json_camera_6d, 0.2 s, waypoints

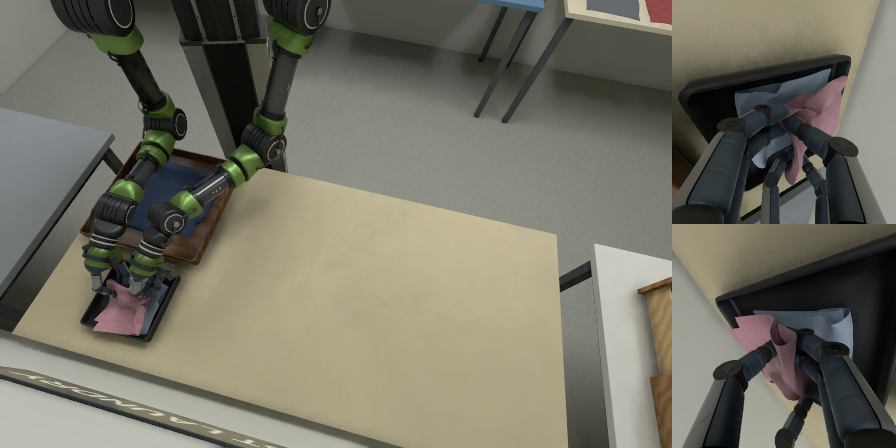R -613 185 972, -4 85 53, 43 -46 78, 0, tips 0 -8 146, 12 5 147, -12 6 148. L -523 189 968, -30 75 59, -34 49 -80, 0, tips 0 7 143, 12 -4 146, -12 -3 145. Base. Camera 1016, 3 -47 -88
{"right": {"position": [-0.613, 0.185, 0.972], "rotation": [-0.904, -0.253, 0.344, 0.425, -0.464, 0.777], "gripper": 0.000, "thumb": [0.000, -0.008, 0.146], "index": [0.012, 0.005, 0.147], "middle": [-0.012, 0.006, 0.148]}, "left": {"position": [-0.523, 0.189, 0.968], "rotation": [0.891, 0.441, -0.106, -0.339, 0.492, -0.802], "gripper": 0.000, "thumb": [0.000, 0.007, 0.143], "index": [0.012, -0.004, 0.146], "middle": [-0.012, -0.003, 0.145]}, "base": [0.000, 0.000, 0.000]}

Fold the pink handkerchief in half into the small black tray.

{"right": {"position": [-0.614, 0.184, 0.973], "rotation": [-0.904, -0.253, 0.344, 0.425, -0.464, 0.777], "gripper": 0.000, "thumb": [0.000, 0.022, 0.127], "index": [0.012, -0.019, 0.134], "middle": [-0.012, -0.020, 0.134]}, "left": {"position": [-0.524, 0.188, 0.970], "rotation": [0.891, 0.441, -0.106, -0.339, 0.493, -0.802], "gripper": 0.000, "thumb": [0.000, -0.015, 0.130], "index": [0.012, 0.016, 0.135], "middle": [-0.012, 0.016, 0.134]}, "base": [0.000, 0.000, 0.000]}
